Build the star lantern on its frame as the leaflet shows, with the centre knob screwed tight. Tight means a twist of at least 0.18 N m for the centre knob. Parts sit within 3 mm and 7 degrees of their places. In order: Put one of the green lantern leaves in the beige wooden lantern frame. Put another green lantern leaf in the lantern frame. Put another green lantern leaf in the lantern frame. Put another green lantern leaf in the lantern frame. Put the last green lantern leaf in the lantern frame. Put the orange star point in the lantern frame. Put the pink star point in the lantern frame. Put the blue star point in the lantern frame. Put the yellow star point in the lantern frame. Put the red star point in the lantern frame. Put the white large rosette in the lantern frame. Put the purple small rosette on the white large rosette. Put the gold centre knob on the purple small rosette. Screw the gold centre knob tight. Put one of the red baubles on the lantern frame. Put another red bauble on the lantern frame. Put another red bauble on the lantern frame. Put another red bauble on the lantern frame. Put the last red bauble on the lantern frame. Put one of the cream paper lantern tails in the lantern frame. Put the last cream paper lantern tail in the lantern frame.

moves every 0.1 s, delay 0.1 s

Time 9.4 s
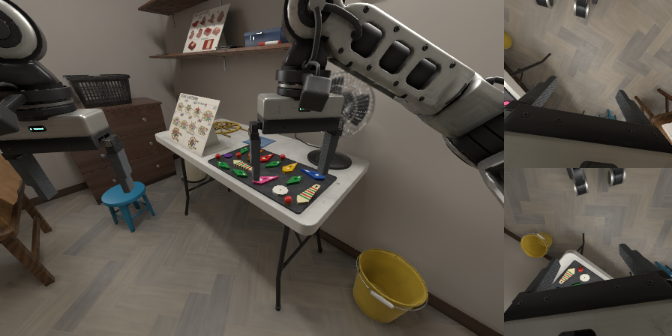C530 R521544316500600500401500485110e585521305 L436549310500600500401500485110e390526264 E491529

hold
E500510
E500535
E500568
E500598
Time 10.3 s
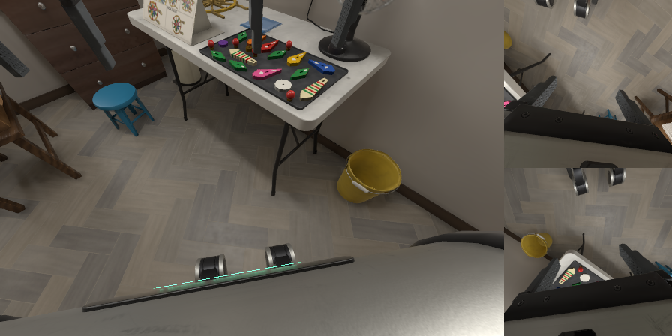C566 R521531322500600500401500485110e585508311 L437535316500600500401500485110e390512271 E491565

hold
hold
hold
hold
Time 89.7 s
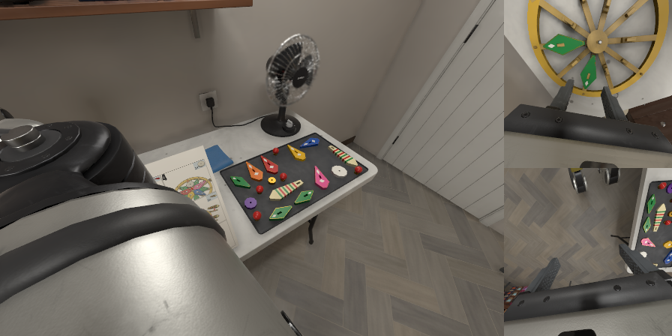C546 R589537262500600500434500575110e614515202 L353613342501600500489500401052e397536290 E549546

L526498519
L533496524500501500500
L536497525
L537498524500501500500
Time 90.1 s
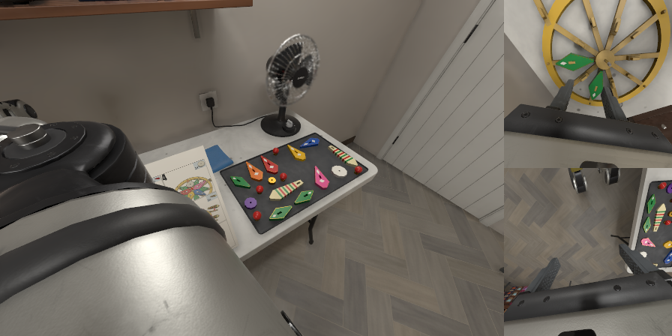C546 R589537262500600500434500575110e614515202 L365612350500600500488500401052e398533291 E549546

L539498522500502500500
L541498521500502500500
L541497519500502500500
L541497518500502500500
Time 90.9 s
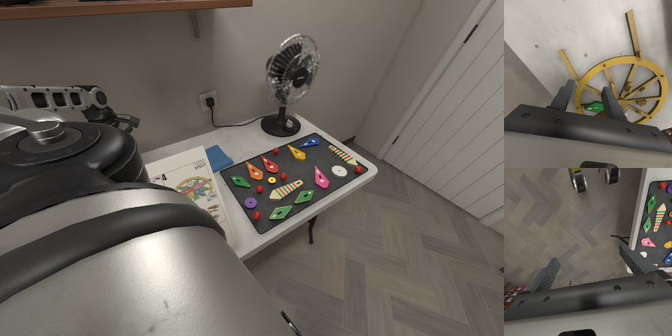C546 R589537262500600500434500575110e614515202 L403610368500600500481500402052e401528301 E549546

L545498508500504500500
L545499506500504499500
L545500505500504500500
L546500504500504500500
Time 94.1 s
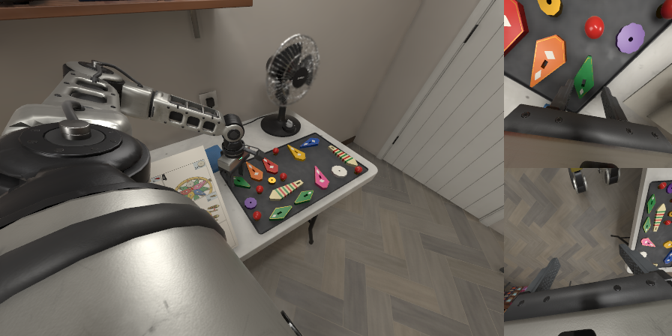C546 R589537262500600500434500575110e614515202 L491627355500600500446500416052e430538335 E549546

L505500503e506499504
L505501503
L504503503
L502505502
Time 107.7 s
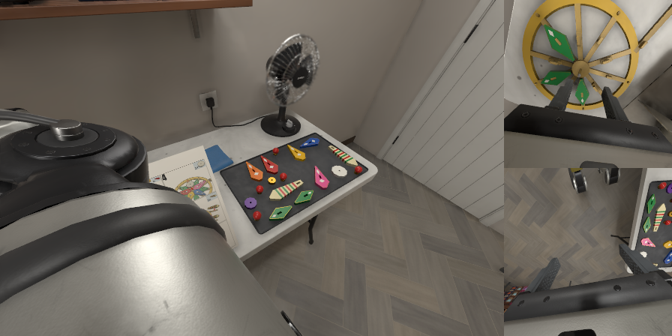C546 R589537262500600500434500575110e614515202 L378610339499600500570500429054e397517280 E549546

L527499528500518499500
L527499526500519499500
L528499524500519500500
L529498523500518500500
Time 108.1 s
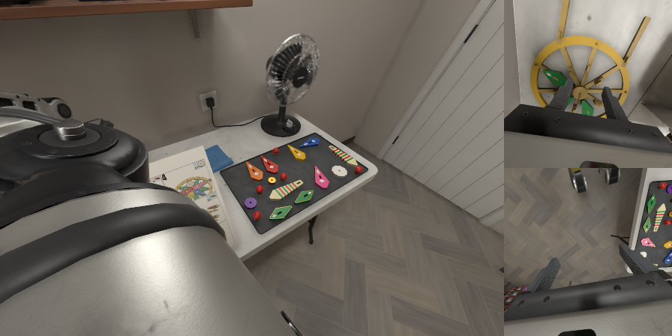C546 R589537262500600500434500575110e614515202 L390610350500600500547500412054e398517288 E549546

L530498522500518500500
L530499519500518500500
L530500518500518500500
L529499518500519500500
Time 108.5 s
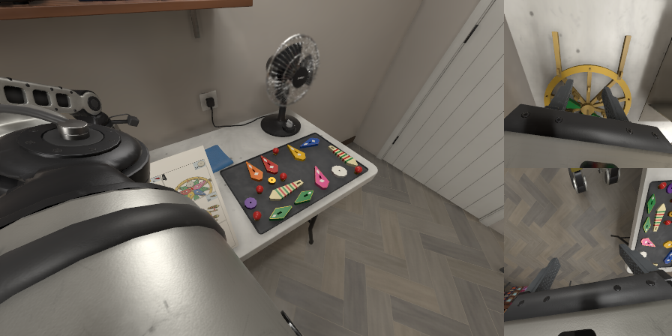C546 R589537262500600500434500575110e614515202 L402609357500600500525500403054e400518295 E549546

L529498517500519500500
L529498515500518500500
L529498514500518499500
L529500513500519499500e504508512
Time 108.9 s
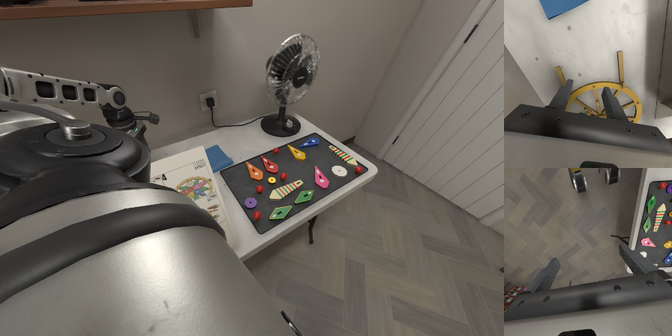C546 R589537262500600500434500575110e614515202 L416608365500600500493500400054e403519302 E549546

L530501512501519500500
L529500510501518500500
L529500508500518500500
L530500507500518500500
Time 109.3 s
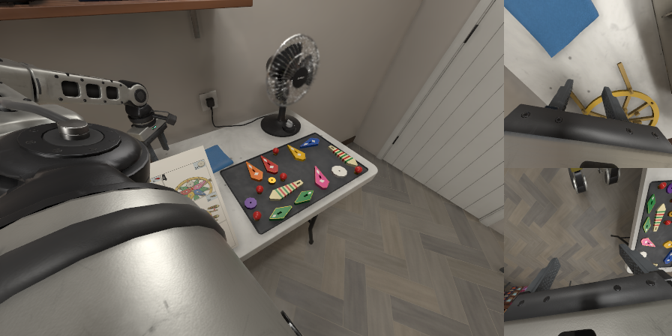C546 R589537262500600500434500575110e614515202 L427608369500600500468500405054e405522307 E549546

L530499506500518500500
L530498503500519500500
L531499500500519500500
L532501499500518500500
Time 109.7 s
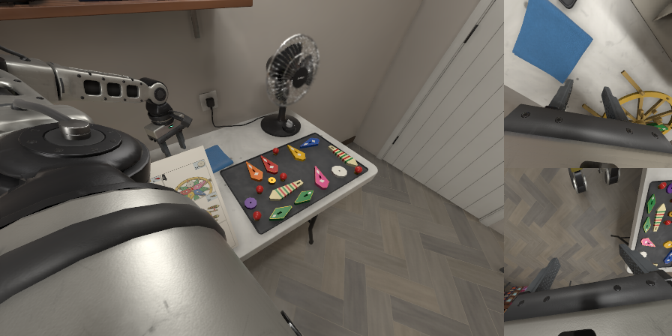C546 R589537262500600500434500575110e614515202 L443608370500600500440500420054e408524313 E549546

L533502499500518500500
L534501499500518500500
L534500499500518500500
L535498499500519500500
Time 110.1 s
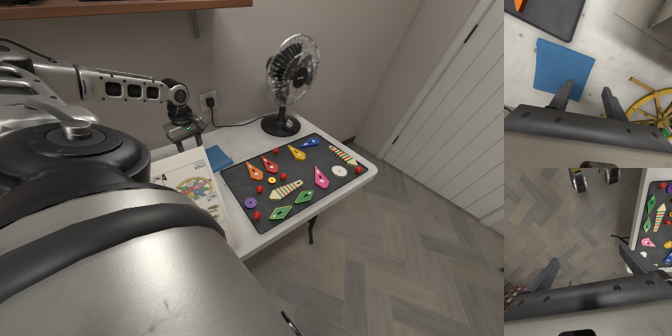C546 R589537262500600500434500575110e614515202 L457608370500600500420500440054e412526319 E549546

L535498499500519500500
L536499500500518500500
L535501501499518500500
L535501501500519499500
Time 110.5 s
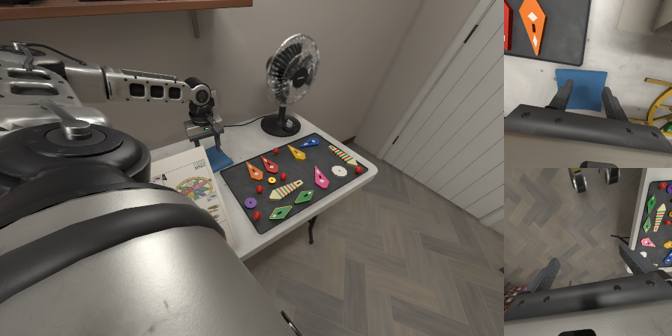C546 R589537262500600500434500575110e614515202 L471608370500600500408500461054e419530326 E549546

L535501499500518499500
L534501498500518500500
L531501498500518500500
L530501494500519500500
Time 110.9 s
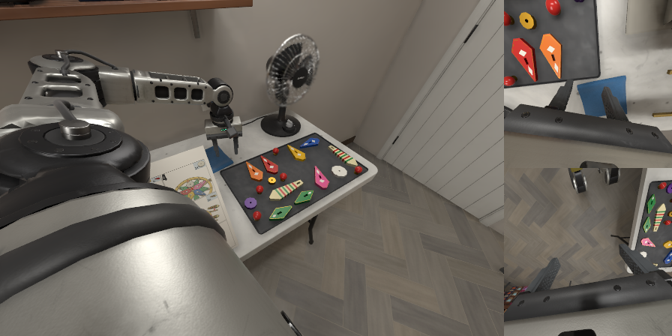C546 R589537262500600500434500575110e614515202 L486609369500600500401500488054e426535332 E549546

L530500490500519500500
L529501485500518500500
L526502480500518500500
L525503476500518500500
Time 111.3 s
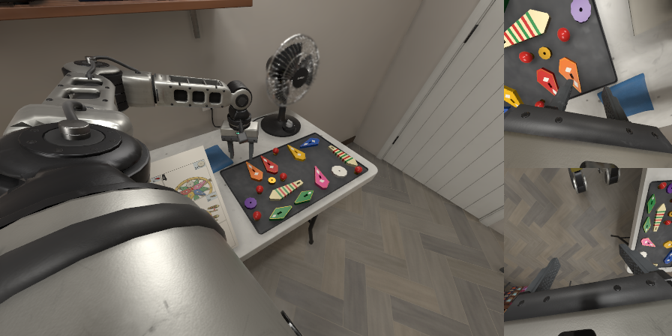C546 R589537262500600500434500575110e614515202 L499609361500600500402500520054e433538336 E549546

L525502474500518500500e513502507
L524501472500519500500
L524501471500518499500
L519501474500515500500
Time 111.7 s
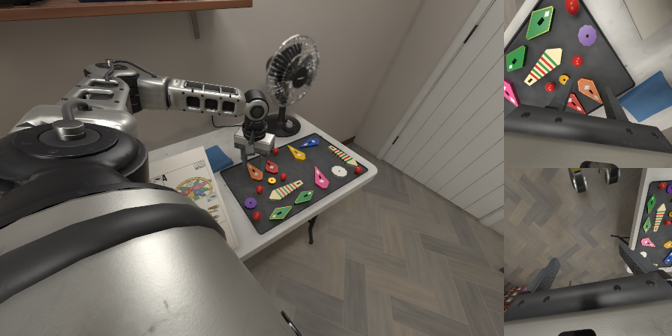C546 R589538262500600500434500575110e614515202 L510610349500600500411500546054e439540339 E549546

L514499481500510500500
L508499490500505500500
hold
hold
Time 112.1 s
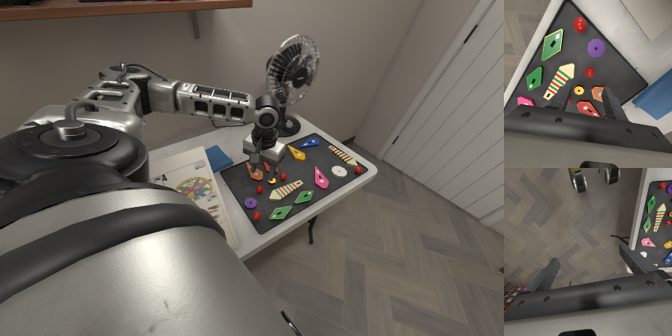C546 R589538262500600500434500575110e614515202 L513610345500600501415500552054e442541340 E549546

hold
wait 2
Le500494501
Le502489502
Le501488502
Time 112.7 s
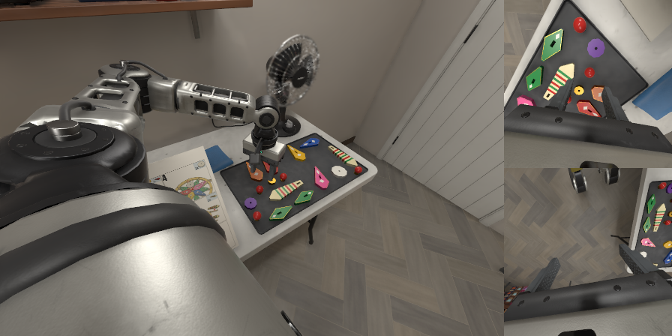C546 R589538262500600500434500575110e614515202 L513610345500600501414500552054e443539341 E549546

Le502489502
Le502490502
Le503489502
Re500500500 Le504488502
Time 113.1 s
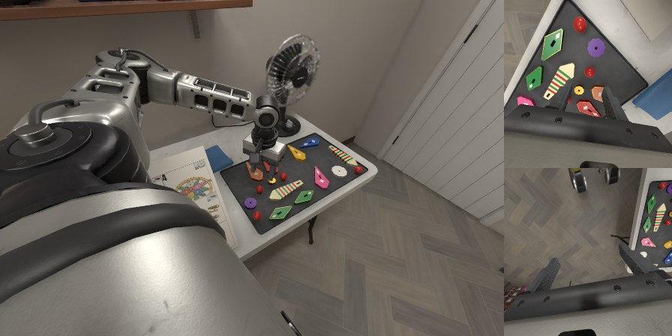C546 R589537262500600500434500575110e614515202 L513610345500600500414500552054e444534341 E549546

Re500501500 Le504487502
Le505488501
Le505486501
hold
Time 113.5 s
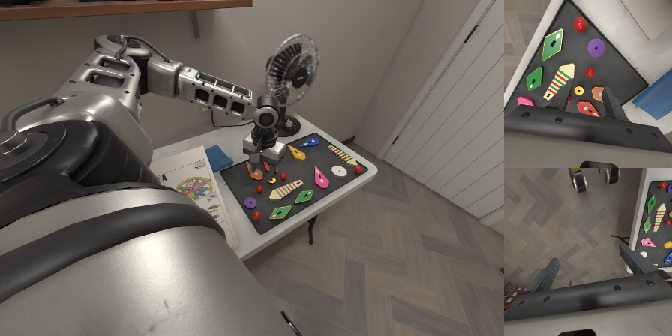C546 R589538262500600500434500575110e614515202 L513610345500600501414500552054e446528342 E549546

hold
hold
L500501498500504500500
L502501496500508500500
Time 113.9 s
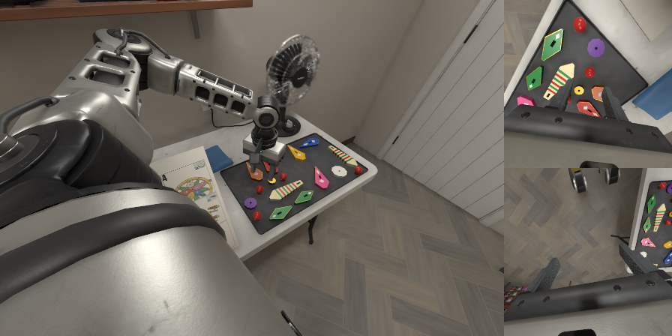C546 R589538262500600500434500575110e614515202 L513610345500600500417500555054e446528342 E549546

L504501494499511500500
L505500492500514500500
L505501489500516500500
L506502487500517500500
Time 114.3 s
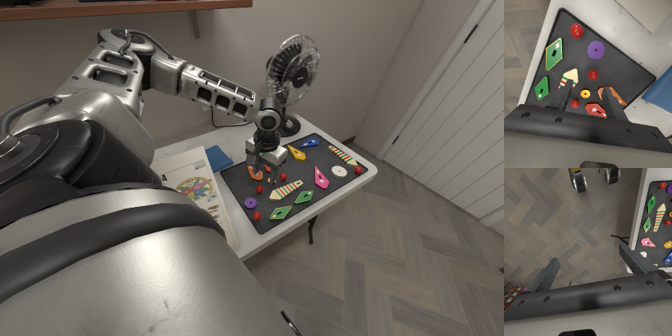C546 R589538262500600500434500575110e614515202 L515610341500600500428500570054e448528343 E549546

L509504483500516500500
L511506480500515500500
L514510475500513500500
L516514471500510500500
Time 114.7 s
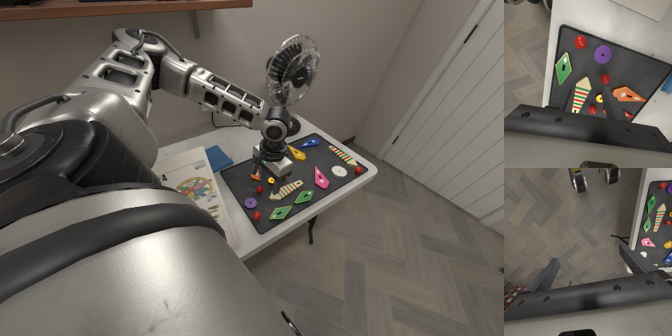C546 R589537262500600500434500575110e614515202 L520614331500600500447500585054e455528345 E549546

L516521471
L515526475
L509526485
L502522495
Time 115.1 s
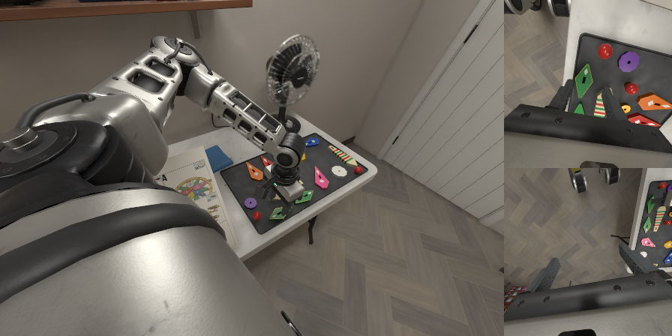C546 R589538262500600500434500575110e614515202 L525623322499600500449499586054e467533346 E549546

L499512500
L499504500
L500500500
hold
hold
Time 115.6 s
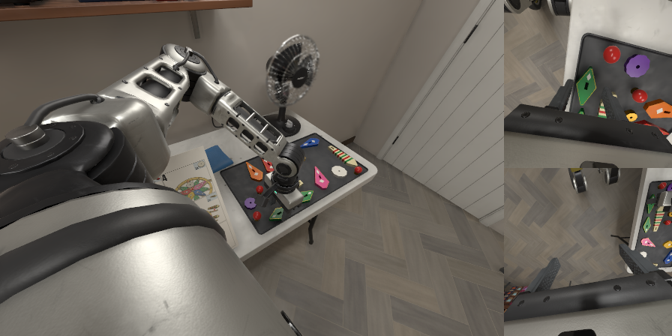C546 R589538262500600500434500575110e614515202 L525627322500600500449500586054e468534346 E549546

L500500500500501500500
L501501500
L502503499
L503504499
L503505500
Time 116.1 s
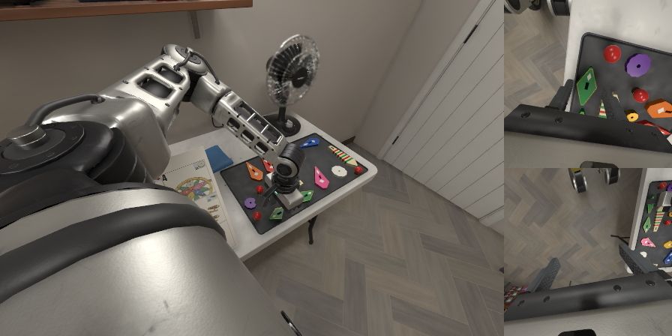C546 R589538262500600500434500575110e614515202 L526627322500600500450500587054e469535346 E549546

L502505500
L501505499
L500504499
L499505499e496508500
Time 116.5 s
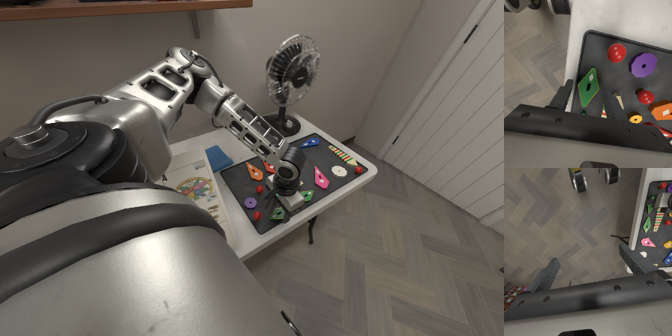C546 R589538262500600500434500575110e614515202 L526630322500600500450500587054e471536346 E549546

L499505500
L499504500
L500502500
hold
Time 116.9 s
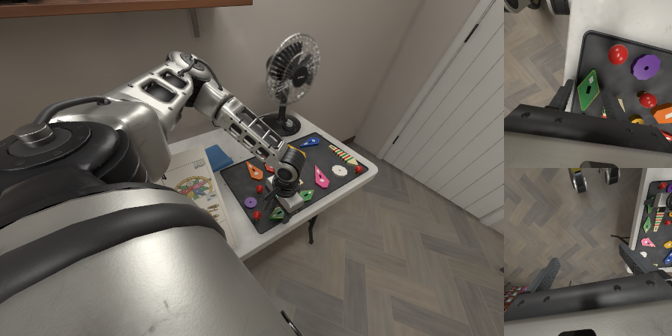C546 R589537262500600500434500575110e614514203 L526631322500600500450500587054e470538346 E549546

L500501500
hold
hold
hold
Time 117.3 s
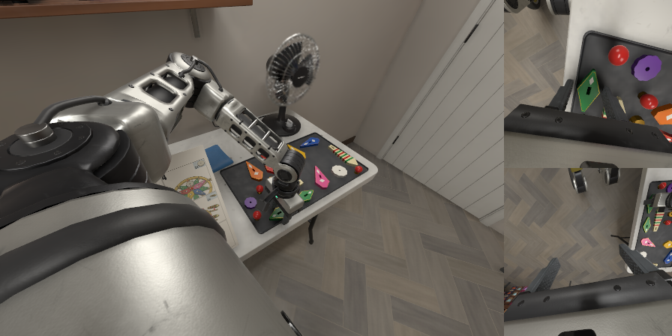C546 R589537262500600500434500575110e614514203 L526631322500600500450500587054e470538346 E549546

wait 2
L500500500500500500460
L500500500500500500460
L500500500500500500460
L499500500500500500460
L499500500500501500460
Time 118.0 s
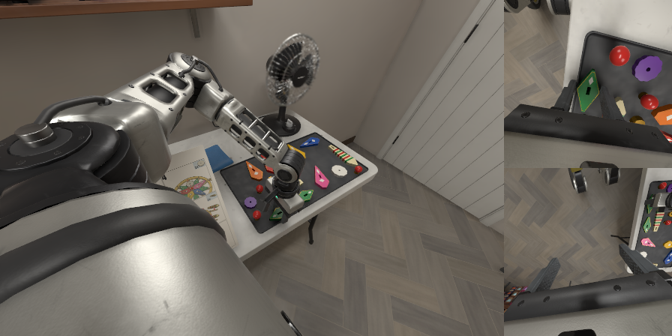C546 R589537262500600500434500575110e614514203 L526631321500600500450500586044e470538346 E549546

L500500501500501500460
hold
hold
hold
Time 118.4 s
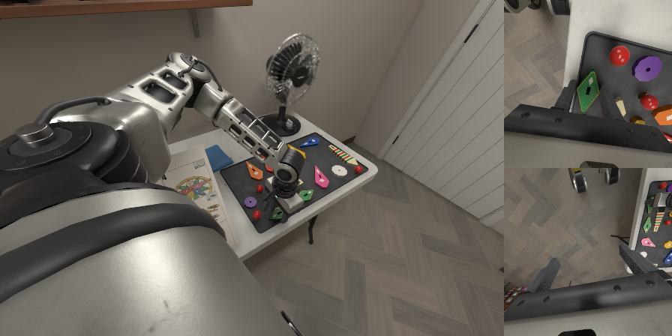C546 R589537262500600500434500575110e614514203 L526631322500600500450500586044e470538346 E549546

hold
hold
L500501499500500500490
L500501499500500500490
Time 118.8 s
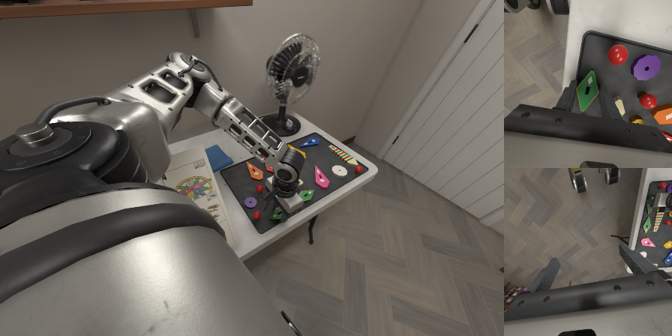C546 R589537262500600500434500575110e614514203 L526631322500600500450500587041e470538346 E549546

L500501499500500500490
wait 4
L499491500
L499480501
L499469505
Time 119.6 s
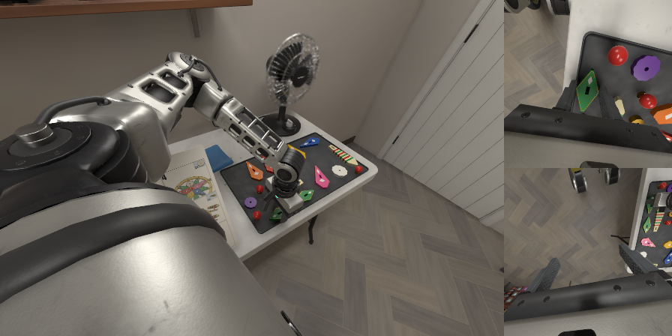C546 R589537262500600500434500575110e614514203 L526627322500600500450500587041e468536346 E549546

L498464510500498500500
L493470520500494500500
L488480531499491500500
L485487538499490500500e474493495
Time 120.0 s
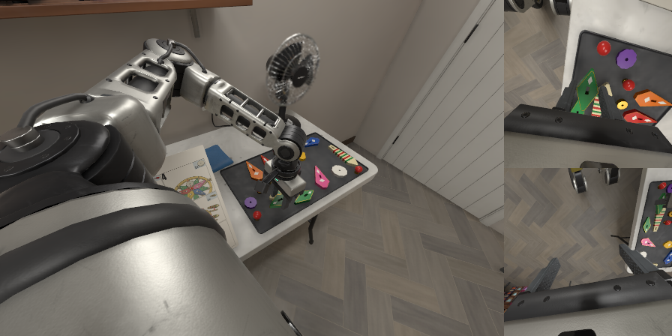C546 R589537262500600500434500575110e614514203 L523614330500600500444501583041e458531345 E549546

L484490540500490501500
L483493540501489501500
L481494539501488500500
L479495539500488500500
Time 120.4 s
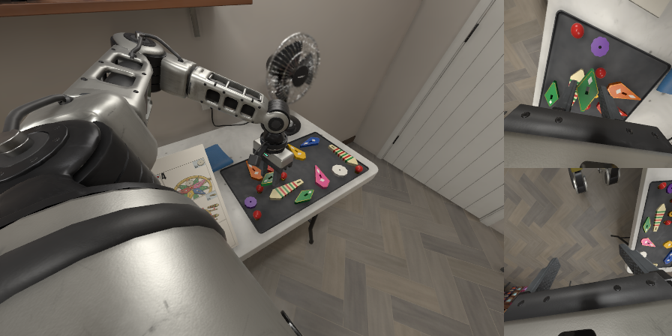C546 R589536262500600500434500575110e614514203 L515610348500600500430500572041e448529343 E549546

L478495539500488500500
L476496538500487500500e485498495
L473496535501485500500
L469498527501484501500
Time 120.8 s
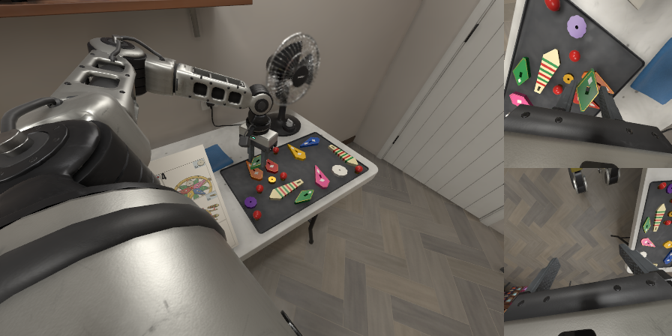C546 R589538262500600500434500575110e614515202 L506609362500600499419501559041e440531340 E549546

L465499518500484501500
L462499511500485500500
L459500506500485500500
L456501503500486500500
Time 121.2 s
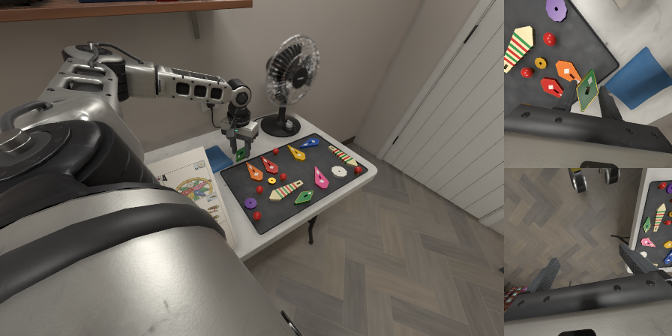C546 R589538262500600500434500575110e614515202 L490609370500600500408500538041e429533334 E549546

L455501502500487500500
L456500502500488500500e472509477
L458500503500488501500e477510478
L457500503500488501500e479509478
